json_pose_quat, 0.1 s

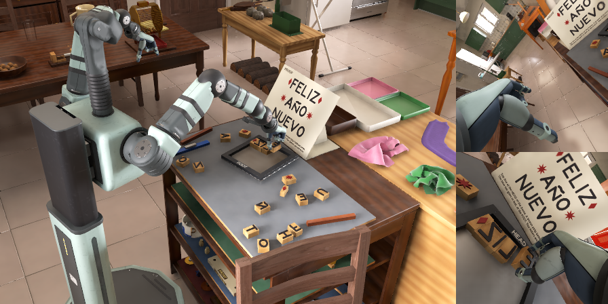R 647 -227 69, 0 0 -100, 100 -1 0, 25, tips 12 13 104, 12 62 105, 5 38 53, -8 36 47. L 467 312 331, 0 0 -100, -100 0 0, 60, tips 13 11 103, 13 -88 104, 5 -37 62, -8 -34 55. Base. Camera -630 -1229 1108, 59 58 -55, 70 -71 0
{"right": {"position": [0.647, -0.227, 0.069], "rotation": [0.001, 0.711, 0.704, -0.002], "gripper": 0.025, "thumb": [0.012, 0.013, 0.104], "index": [0.012, 0.062, 0.105], "middle": [0.005, 0.038, 0.053], "ring": [-0.008, 0.036, 0.047]}, "left": {"position": [0.467, 0.312, 0.331], "rotation": [0.001, 0.707, -0.707, -0.001], "gripper": 0.060, "thumb": [0.013, 0.011, 0.103], "index": [0.013, -0.088, 0.104], "middle": [0.005, -0.037, 0.062], "ring": [-0.008, -0.034, 0.055]}, "base": [0.000, 0.000, 0.000]}

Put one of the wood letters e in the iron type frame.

{"right": {"position": [0.647, -0.227, 0.065], "gripper": 0.009, "thumb": [0.013, 0.027, 0.102], "index": [0.014, 0.050, 0.103], "ring": [-0.008, 0.035, 0.047]}, "left": {"position": [0.467, 0.312, 0.332], "thumb": [0.013, 0.010, 0.103], "index": [0.013, -0.089, 0.104], "middle": [0.005, -0.036, 0.062], "ring": [-0.009, -0.034, 0.055]}}
